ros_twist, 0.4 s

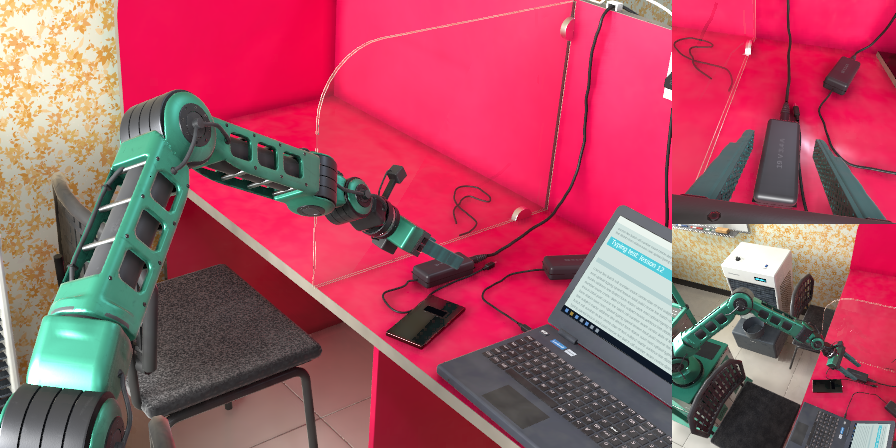R 1114 256 58, 81 -2 -59, -3 -100 0, 71. Camera -40 -992 999, 52 72 -47, 82 -58 3

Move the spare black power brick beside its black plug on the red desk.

twist: {linear: {x: -0.131, y: -0.015, z: 0.151}, angular: {x: 0.00, y: 0.00, z: 0.00}}
gripper: {position: 0.071}
